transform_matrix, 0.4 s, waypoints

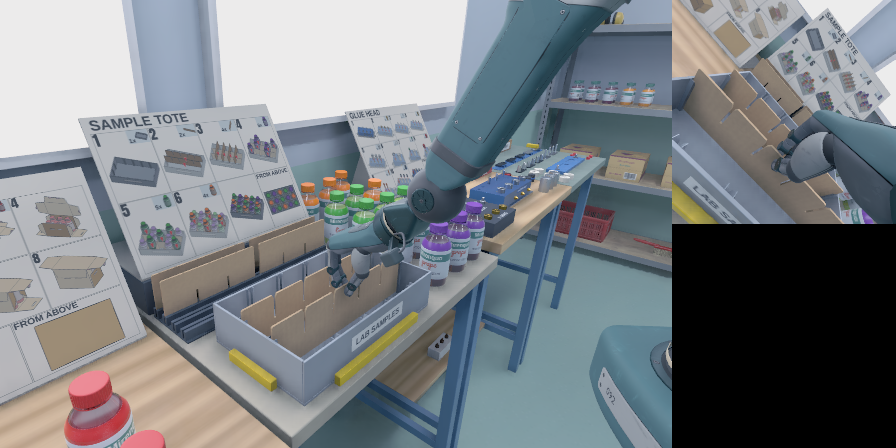R 426 -292 58, 6 -13 -99, 81 -57 12, 0, tips 15 41 123, 21 53 125, 3 53 125. Base. Camera 438 308 412, 1 -93 -37, -100 -2 3
matrix: 0.582 0.811 0.058 0.426 0.810 -0.572 -0.129 -0.292 -0.071 0.122 -0.990 0.058; gripper: 0.000; thumb: 0.015 0.041 0.123; index: 0.021 0.053 0.125; middle: 0.003 0.053 0.125
base: 0.000 0.000 0.000

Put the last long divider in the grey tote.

matrix: 0.581 0.812 0.058 0.427 0.810 -0.571 -0.129 -0.292 -0.072 0.122 -0.990 0.052; thumb: 0.017 0.069 0.110; index: 0.019 0.034 0.116; middle: 0.004 0.045 0.121
